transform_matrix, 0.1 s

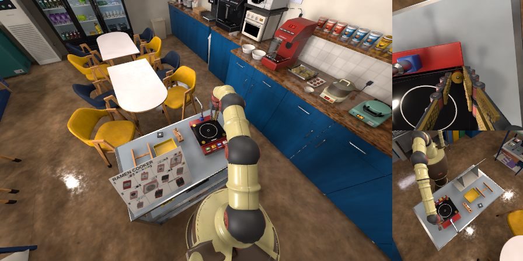R 775 -247 104, 0 0 -100, -5 -100 0, 25. Base. Head -19 53. Camera 53 164 1013, 57 -20 -80, -33 -95 0
matrix: 0.999 -0.047 0.000 0.775 -0.047 -0.999 0.004 -0.247 0.000 -0.004 -1.000 0.104; gripper: 0.025
base: 0.000 0.000 0.000
head: -0.332 0.923

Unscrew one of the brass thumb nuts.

matrix: 0.999 -0.048 -0.003 0.776 -0.048 -0.999 -0.002 -0.248 -0.003 0.002 -1.000 0.104; gripper: 0.015
